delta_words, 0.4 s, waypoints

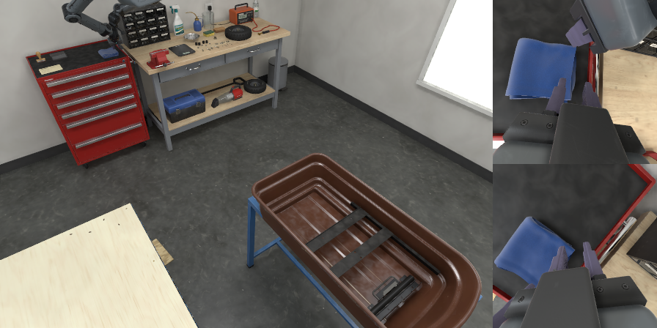R -1107 1014 2601, -40 91 13, 11 -10 99, 31. L -1045 1021 2509, -30 74 61, 84 -10 53, 33. Base. Camera 2049, 0 68 74, 100 0 0

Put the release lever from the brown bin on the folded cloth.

R right 67 up 71 near 3 tipnear 2 cw 5 tipleft 2 L left 29 up 66 near 87 tipnear 5 ccw 5 tipright 2
